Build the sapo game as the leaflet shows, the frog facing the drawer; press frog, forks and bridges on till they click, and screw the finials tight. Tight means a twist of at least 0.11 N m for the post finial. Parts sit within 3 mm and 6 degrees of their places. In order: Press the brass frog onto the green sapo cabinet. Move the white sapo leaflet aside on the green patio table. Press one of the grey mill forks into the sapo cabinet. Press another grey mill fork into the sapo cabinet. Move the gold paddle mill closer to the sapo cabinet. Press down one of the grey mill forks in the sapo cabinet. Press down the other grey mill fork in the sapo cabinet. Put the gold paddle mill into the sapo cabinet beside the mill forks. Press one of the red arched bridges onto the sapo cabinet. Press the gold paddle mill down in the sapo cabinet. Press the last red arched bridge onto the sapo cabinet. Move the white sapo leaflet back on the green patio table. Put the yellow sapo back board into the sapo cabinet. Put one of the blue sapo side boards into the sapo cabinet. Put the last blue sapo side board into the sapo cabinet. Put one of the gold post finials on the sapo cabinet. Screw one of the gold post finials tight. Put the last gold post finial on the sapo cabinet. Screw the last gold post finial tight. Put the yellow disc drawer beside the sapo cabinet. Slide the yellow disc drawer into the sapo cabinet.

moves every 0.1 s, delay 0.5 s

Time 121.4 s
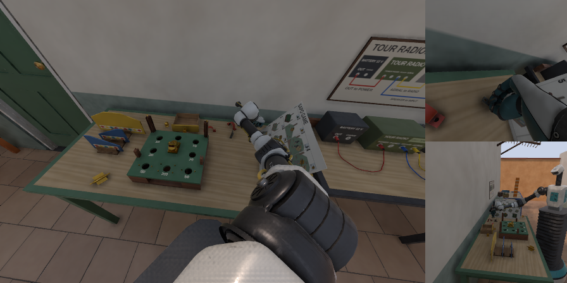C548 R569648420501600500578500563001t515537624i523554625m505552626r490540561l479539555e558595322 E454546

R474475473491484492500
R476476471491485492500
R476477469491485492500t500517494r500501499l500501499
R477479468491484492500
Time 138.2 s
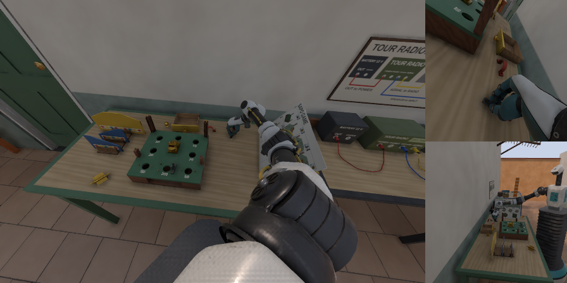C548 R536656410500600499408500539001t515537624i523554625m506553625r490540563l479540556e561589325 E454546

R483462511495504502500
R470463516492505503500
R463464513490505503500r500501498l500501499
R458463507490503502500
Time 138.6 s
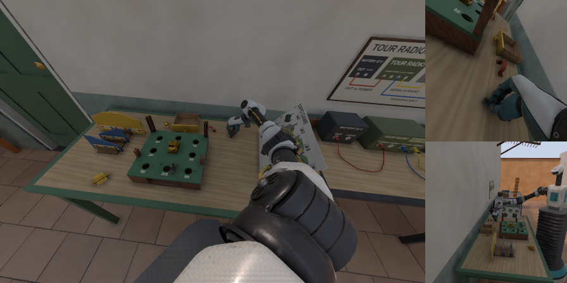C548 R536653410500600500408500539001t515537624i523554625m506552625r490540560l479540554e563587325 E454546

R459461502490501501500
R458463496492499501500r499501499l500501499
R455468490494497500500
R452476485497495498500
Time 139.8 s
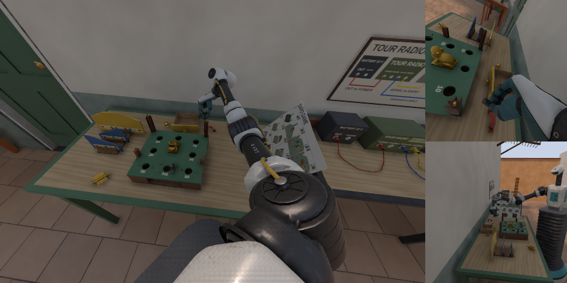C548 R488620408502598478407509535001t515537624i523554625m506552626r489542556l478542551e527584335 E454546

R466491459502495502500
R469491456501496502500
R474491454501496503500
R477490452501497503500
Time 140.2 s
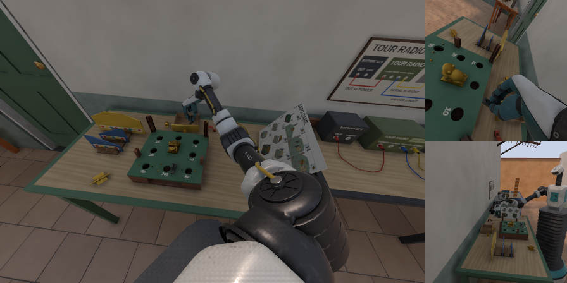C548 R471618395504598482404509527001t515537624i523554625m506552626r489542556l478542551e523593330 E454546

R480488451500497504500
R481488450500498505500
R484490450500498505500
R484500451502498505500
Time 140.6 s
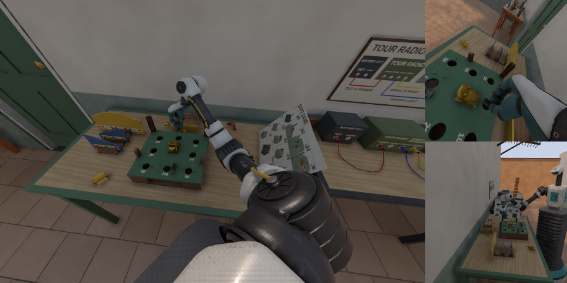C548 R458615378502599485402506521001t515537624i523554625m506552626r489542556l478542551e519602323 E454546

R484516456504497504500
R485531462506497502500
R487538470507497500500
R491538476507498499500
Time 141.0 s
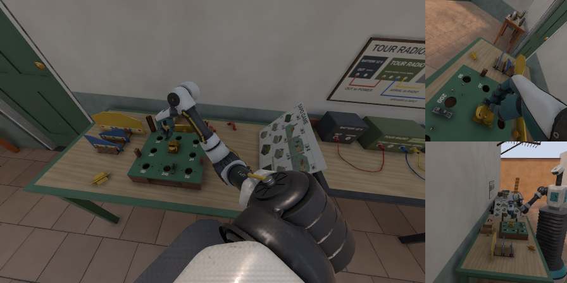C548 R450611358497599486402499518001t515537624i523554625m506552626r489542556l478542551e517611314 E454546

R495532480506498498500
R498522484505498498500
R499510491
hold
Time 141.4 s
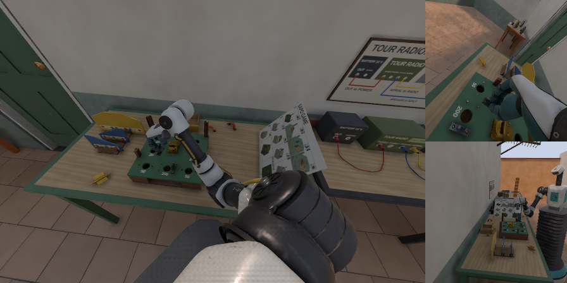C548 R444620345493599492401494514001t515537624i523554625m506552626r489542556l478542551e513619301 E454546

hold
hold
hold
hold
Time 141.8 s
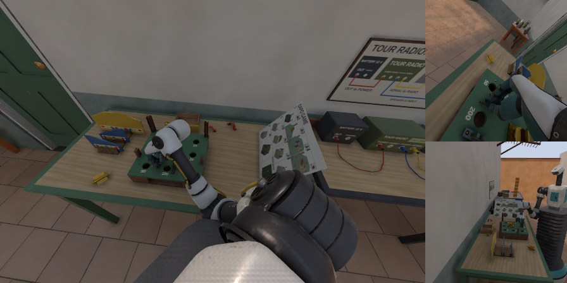C548 R443633338496600500401496511001t515537624i523554625m506552626r489542556l478542551e508626282 E454546

R500499499
hold
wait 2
R499499499501498500500
R497499498501495500500
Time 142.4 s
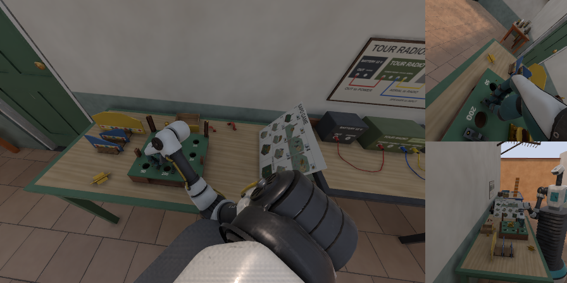C548 R443633338496600500401496511001t515537624i523554625m506552626r489542556l478542551e508626282 E454546

R497499498501494500500
R498498497502494500500
hold
hold
hold
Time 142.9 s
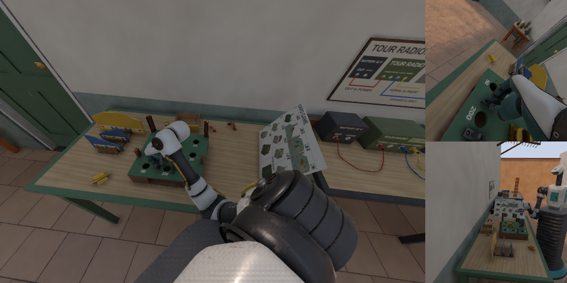C548 R442633338496600501400496508001t515537624i523554625m506552626r489542556l478542551e507626283 E454546

hold
R500500498500499500500
R500501498500498500500
R500502498
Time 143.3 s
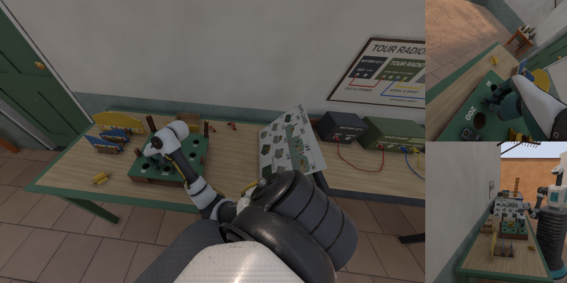C548 R442633338496600502400496503001t515537624i523554625m506552626r489542556l478542551e507625283 E454546

R500502499
R500503498
R500502498
R500502499
R500502499
R501503499t500516494m500492496r500501500
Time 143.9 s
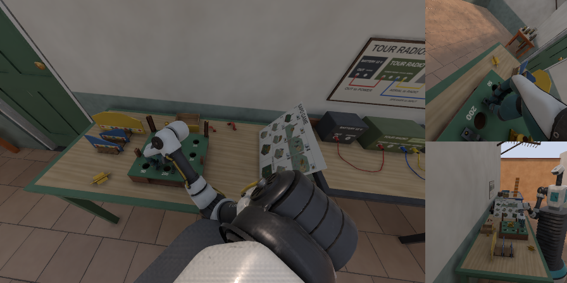C548 R442634337496600502400496501001t515537624i523554625m506552626r489542556l478542551e508625283 E454546

R501503499
R500501499
hold
hold
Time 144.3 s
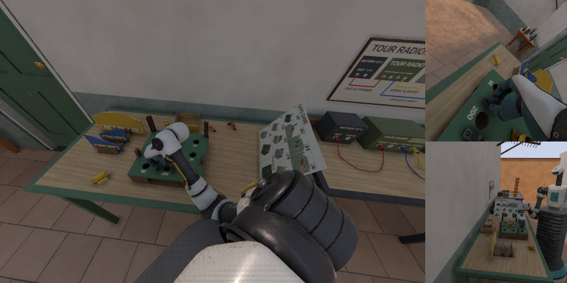C548 R442636337496600502400496501001t515537624i523554625m506552625r489542556l478542551e508626283 E454546

R501501499
R502502499500500501500
R502503499
R502504499500500501500
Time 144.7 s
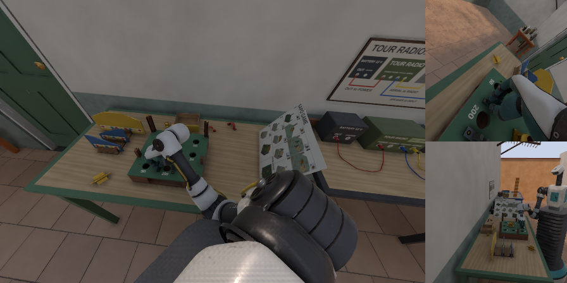C548 R442637337496600502400495501001t515537624i523554625m507552626r490543556l478542551e509626282 E454546

R501504499
R501505499
hold
R501506499
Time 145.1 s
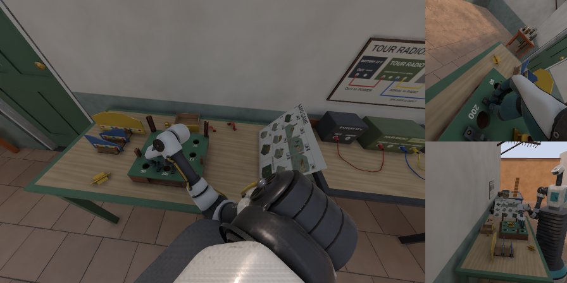C548 R442637338494600502400494501001t515538624i523554625m507553626r490543556l478542551e510626282 E454546

hold
hold
R499497499t500511496i499494497m499494497
R500496498t500504499i500498499m500498499
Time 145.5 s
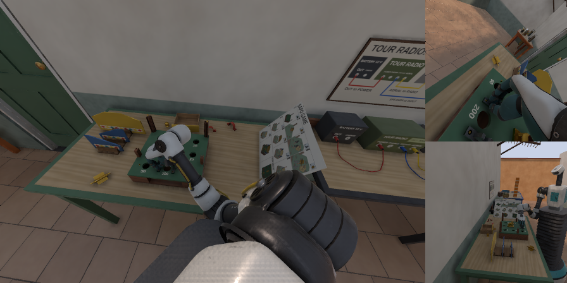C548 R442637338493600502400493501001t515538624i523554625m507553625r490543556l478542551e511627283 E454546

R499496498t500499500i500501500m500501500
R500494497t500497500i500503500m500503500
R500487497t500495500i500505500m500505500
R501479499t500483500i500517500m500519499r500498504l501498503
R501472504500502501500t500477500i500522500m500525499r500499503l501497504
R502470508499505501500t500483500i500519500r500498507l500499504
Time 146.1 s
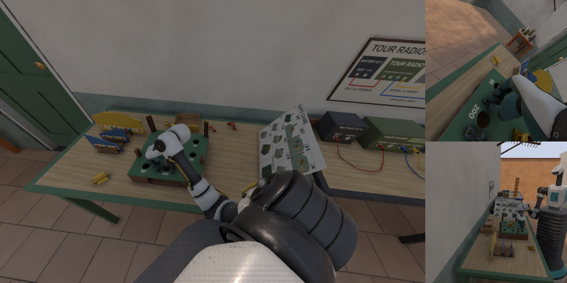C548 R442637337494600502400494501002t515537624i524555625m507553626r490543556l478542551e510626282 E454546

R502474514499508502500m500510500r500500504l500499502
R502481518498510503500r500500504l500500502
R501486518498510503500t500499500r500500502
R501489514499508502500r500500502l501500502
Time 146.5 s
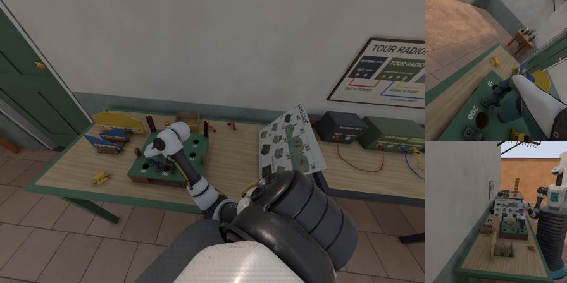C548 R442631337494600502400494501025t515526624i524566626m507566625r490542558l478541552e509625285 E454546

R500493508500505502500r500500502
R500497502500502501500l500500502
Rr500499501l500500502
Rr500499501
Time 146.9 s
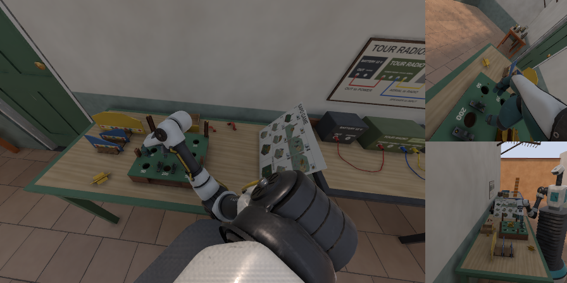C548 R443622344491600500401491513053t515513624i524580625m507581625r490541563l478540556e510623293 E454546

hold
B500503501
B501513505
B503526510
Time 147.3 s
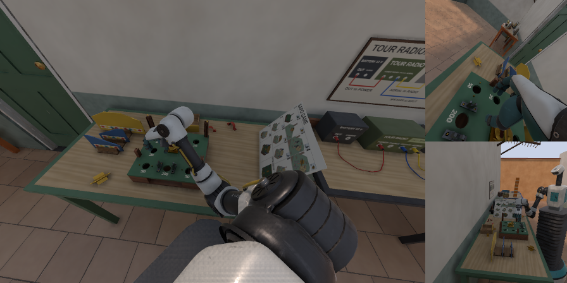C548 R443620347489599500403489519053t515513624i524581625m507581625r490541566l478540558e511622294 E454546

B504539514
B505550518
B506558521
B506562523
B506563524
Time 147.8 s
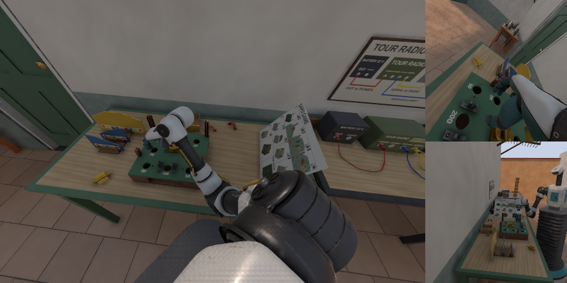C548 R443621346488599500403489519053t515513624i524581625m507581625r490540566l478540559e510622293 E454546

B506560523
B505553520
B504545516
B503533512
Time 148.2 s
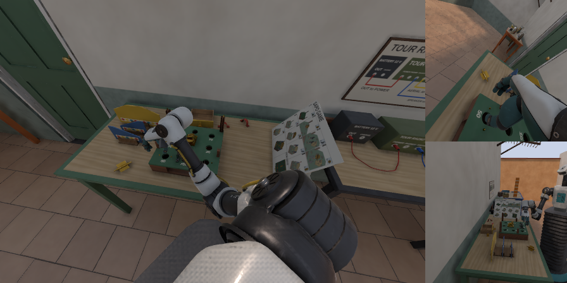C548 R442620346489599500402489519053t515513624i524581625m507581625r490540566l478540559e507622291 E454546

B502520508
hold
hold
hold
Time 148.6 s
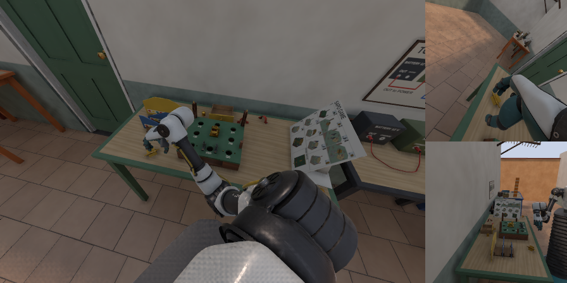C548 R444620347489599500402489519053t515513624i524581625m507581625r490540566l478540559e511622294 E454546

hold
hold
hold
hold
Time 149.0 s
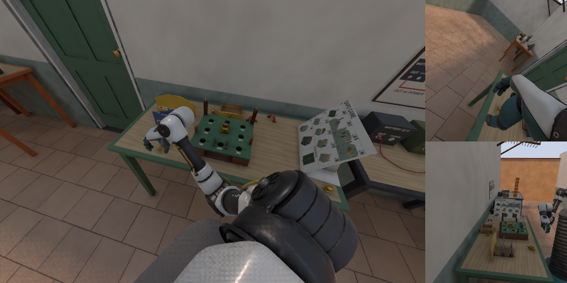C548 R444620347489599501402489519053t515513624i524581625m507581625r490540566l478540559e513622296 E454546

hold
hold
hold
R497503505500504499500
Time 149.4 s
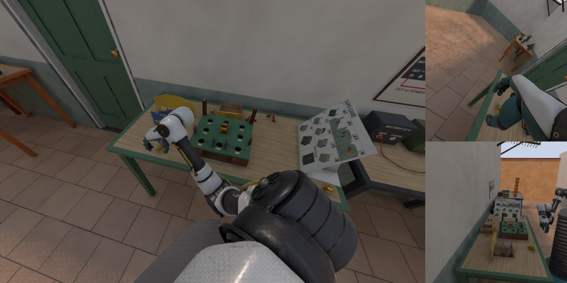C548 R443620347489599500403489519053t515513624i524581625m507581625r490540566l478540559e511622294 E454546

R494508513500509499500
R492513520499513498500
R493516523499515498500
R493517525500517498500
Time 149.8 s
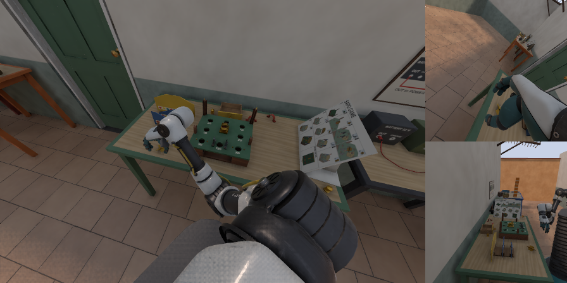C548 R443620347489599500403489519053t515513624i524581625m507581625r490540566l478540559e511622294 E454546

R493517526500517497500
R491517526500517497500
R491517526500518497500
R491517526500518498500
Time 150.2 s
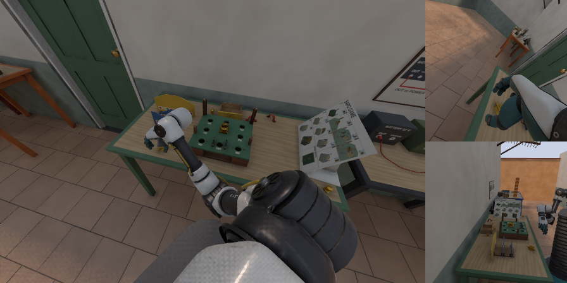C548 R441625353491600500406491532053t515513624i524581625m507581625r490540566l478540559e507621294 E454546

R490516526500517498500
R491516525500516498500
R492515522500516498500
R493512519500514498500
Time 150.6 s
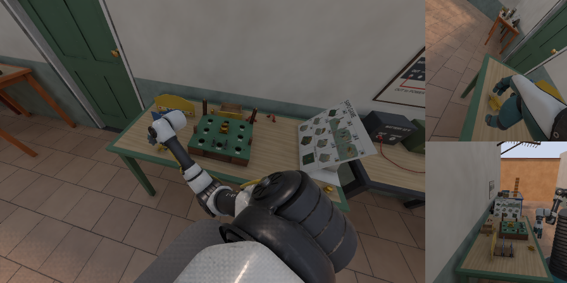C548 R438633364495600501416495554053t515513624i524581625m507581625r490540566l478540559e502619294 E454546

R494508515500510498500
R497504508500506499500
hold
hold
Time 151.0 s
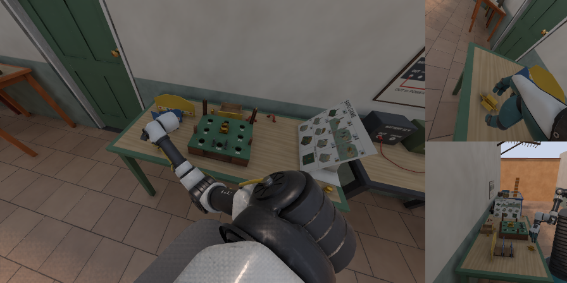C548 R435640375498600500431499572053t515513624i524581625m507581625r490540566l478540559e496615297 E454546

R500498499501500500500
R500498499
R500505499
R500516500500502500500
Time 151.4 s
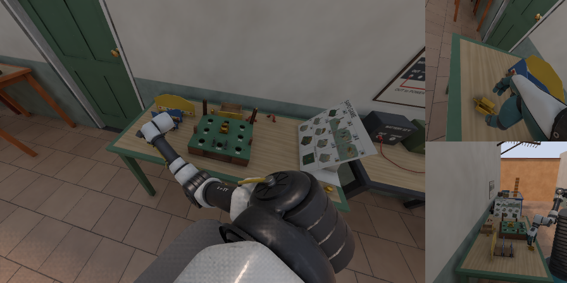C548 R433644381500600499440501580053t515513624i524581625m507581625r490540566l478540559e493613298 E454546

R500526500
R500529499
R501522498
R501511498
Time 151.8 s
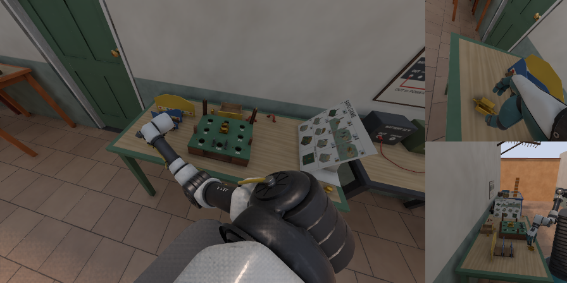C548 R433644381500600500441500580053t515513624i524581625m507581625r490540566l478540559e493613298 E454546

hold
hold
R500497499501500500500
hold
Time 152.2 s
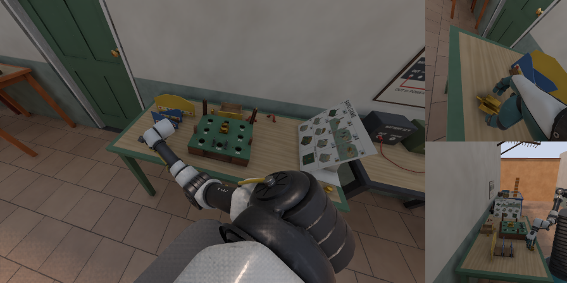C548 R433655381500600499442501581053t515513624i524581625m507581625r490540566l478540559e494614297 E454546

hold
Rt500505500i500495500m500495500
hold
Rt500505500i500495500m500495500
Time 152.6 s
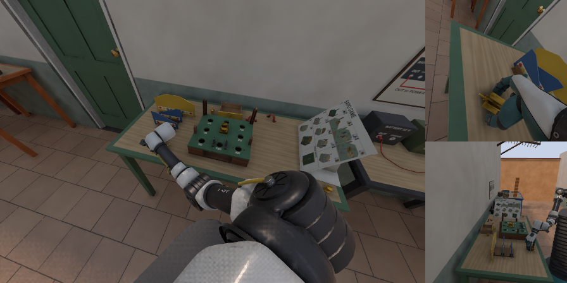C548 R433657381500600500442500581053t515513624i524581625m507581625r490540566l478540559e494614297 E454546

Rt500504500i500495500m500495500
Rt500504500i500495500m500495500
Rt500504500i500495500m500495500
Rt500504500i500495500m500495500
Rt500504500i500495500m500495500
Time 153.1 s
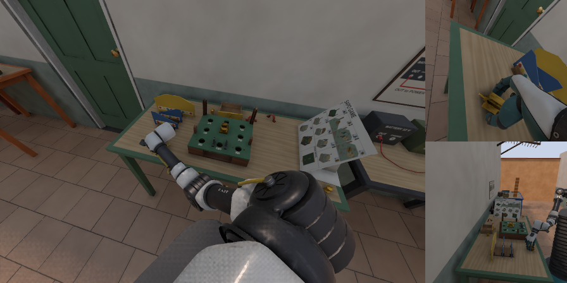C548 R433657381500600500442500581045t515517624i524576625m507577625r490540566l478540559e494614297 E454546

Rt500504500i500495500m500495500
Rt500504500i500495500m500495500
Rt500504500i500495500m500495500
Rt500504500i500494500m500495500
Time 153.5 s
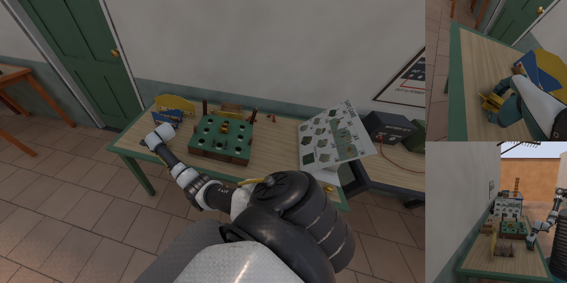C548 R433657381500600500442500581035t515521624i524570625m507571625r490540566l478540559e494614297 E454546

Rt500504500i500494500m500495500
Rt499504500i500494500m500495500
Rt499500500i500499500m500495500
Rm500495500
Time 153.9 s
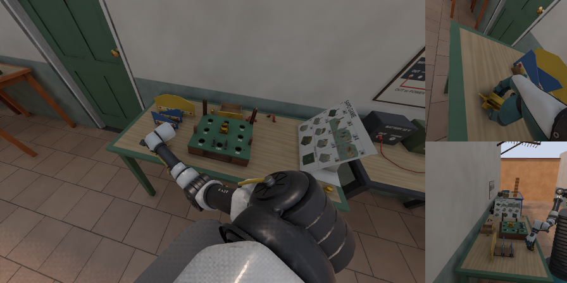C548 R433657381500600500442500581024t515526624i524564626m507564625r490540566l478540559e494614297 E454546

Rt501506499i499496499m499498499
Rt502514497i498492498m499497498r500500497l501500498
Rt502520494i498490497m499494496
Ri498490496m500493496r500500497l501500497
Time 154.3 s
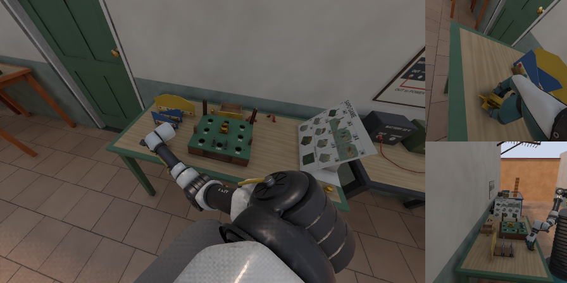C548 R433657381500600500442500581016t515528625i525559626m507558625r490540566l478540559e494614297 E454546

Ri498489496m500492496r500500497
Rr500500497l501500498
Rr500500497l500500498
Rm499493497r500500497l500500498
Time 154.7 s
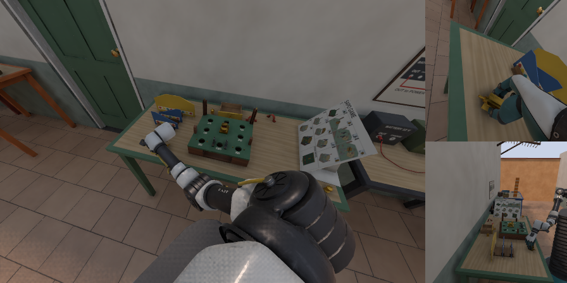C548 R433657381500600500442500581012t515530624i524558626m506557625r490540565l479540558e494614297 E454546

R500496499
R500484499r500501497l500501498
R500469500
R501455500
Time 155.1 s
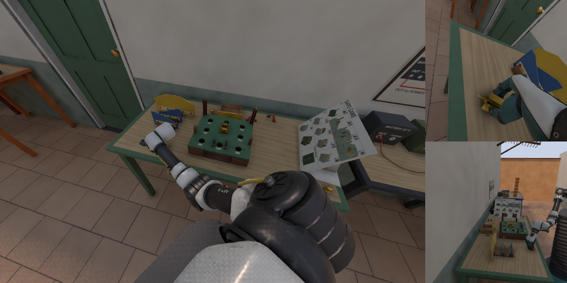C548 R433657381500600500442500581010t515531624i524557625m507556625r490540561l479540555e494614297 E454546

R501449499r500501499l500501498
R501445499
R502444499500501500500
R512449499500504500500r500501499
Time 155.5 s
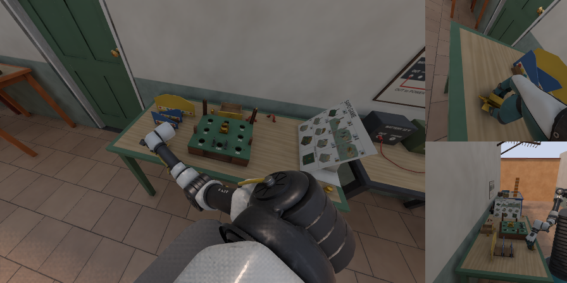C548 R433653381500600500442500581010t515531624i524557625m506556625r490540558l478540553e493614297 E454546

R524457498500508500500
R538474497499512500500
R548487496499515500500
R554495496500516499500
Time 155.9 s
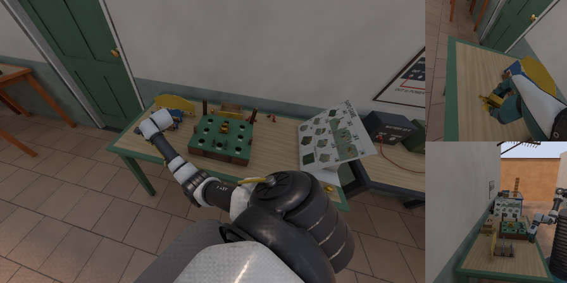C548 R433633381500600501442499582010t515531624i524557625m506556625r490541557l478541551e491610301 E454546

R554496495500516499500
R554497495500517499500
R553498495500517500500
R554498495500517500500
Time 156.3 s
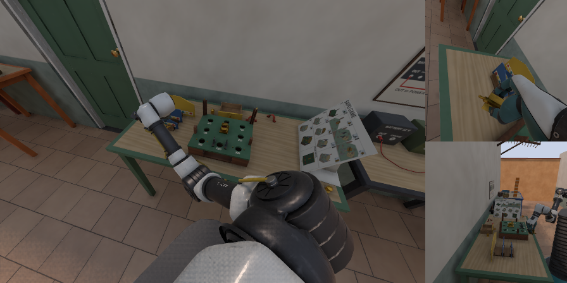C548 R445619381499600500453500588010t515531624i524557625m506556625r490542556l478542551e497612303 E454546

R556498494499517499500
R555498493499516499500
R554498493500516500500
R551498495500516500500
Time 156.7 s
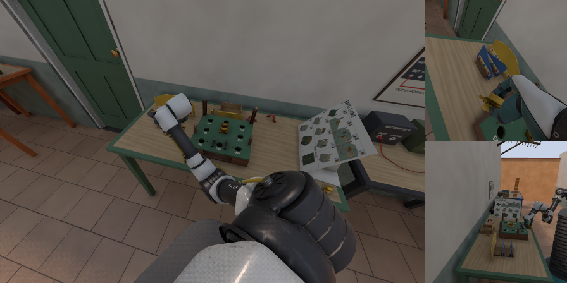C548 R467618379500600501475499597010t515531624i524557625m506556625r490542556l478542551e513618304 E454546

R548499496500516500500
R540502497499513500500
R532505497499510500500
R526506497500509500500
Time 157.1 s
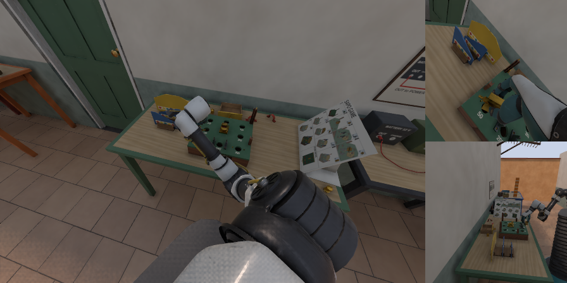C548 R490618377500600500499500600010t515531624i524557625m506556625r490542556l478542551e539617306 E454546

R518513497500506500500
R507521498
R500520499499501500500
R498510499
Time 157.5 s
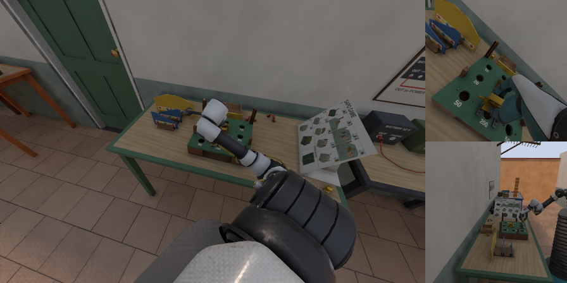C548 R508619376500600500519500598010t515531624i524557625m506556625r490542556l478542551e568601311 E454546

hold
hold
hold
hold
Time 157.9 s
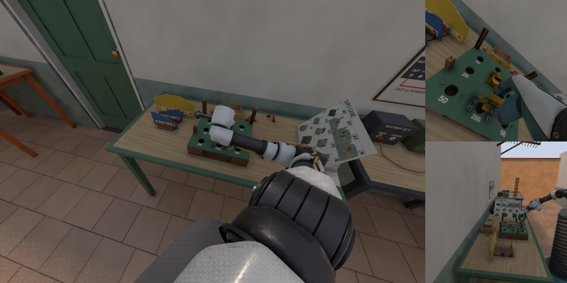C548 R514626375499600500525500597010t515531624i524557625m506556625r490542556l478542551e575596309 E454546

R498498500
hold
R498499500
hold
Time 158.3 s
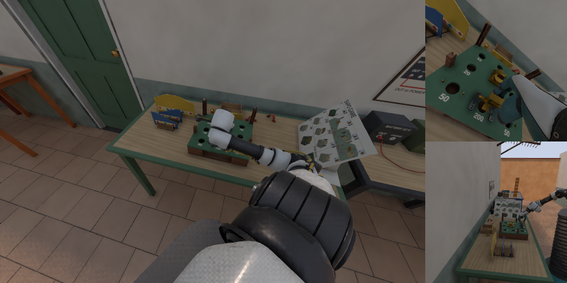C548 R514628375500600500526500597010t515531624i524557625m506556625r490542556l478542551e575597308 E454546

hold
R499498500501500500500
R499498500502500501500
R499499501503501503500
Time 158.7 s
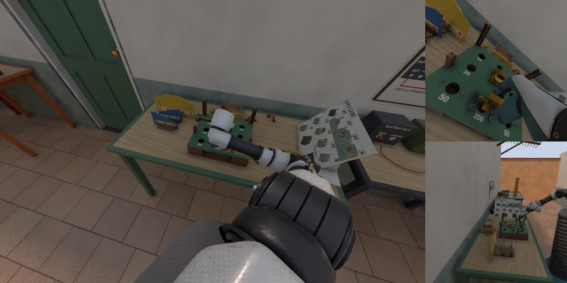C548 R514628375500600500526500597010t515531624i524557625m506556625r490542556l478542551e574598308 E454546

R498500500504501504500
R498501500504501504500
hold
R498499499502500501500
